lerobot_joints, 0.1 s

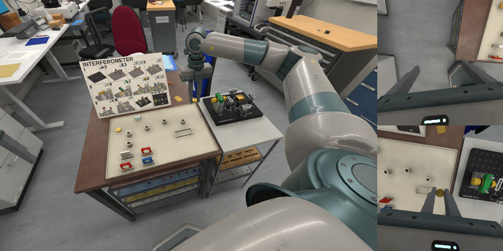R joints 87 55 -81 102 -90 96 -119, 599 -351 898, 0 1 -100, -25 -97 -1, 25. L joints 84 55 -71 110 91 -104 54, 561 330 936, 0 0 -100, -1 -100 0, 128. Torso joints 615. Camera 123 -40 1339, 58 -34 -74, -50 -86 0
{"right_j1.pos": 86.7, "right_j2.pos": 55.2, "right_j3.pos": -80.8, "right_j4.pos": 102.0, "right_j5.pos": -90.3, "right_j6.pos": 96.3, "right_j7.pos": -119.1, "right_grip.pos": 19, "left_j1.pos": 84.3, "left_j2.pos": 55.5, "left_j3.pos": -71.3, "left_j4.pos": 109.7, "left_j5.pos": 91.5, "left_j6.pos": -104.1, "left_j7.pos": 53.5, "left_grip.pos": 100, "t1.pos": 614.9}

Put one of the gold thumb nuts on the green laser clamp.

{"right_j1.pos": 88.0, "right_j2.pos": 58.8, "right_j3.pos": -79.9, "right_j4.pos": 97.0, "right_j5.pos": -89.7, "right_j6.pos": 98.1, "right_j7.pos": -132.5, "right_grip.pos": 0, "left_j1.pos": 84.4, "left_j2.pos": 55.4, "left_j3.pos": -71.3, "left_j4.pos": 109.6, "left_j5.pos": 91.5, "left_j6.pos": -104.2, "left_j7.pos": 53.5, "left_grip.pos": 100, "t1.pos": 614.3}
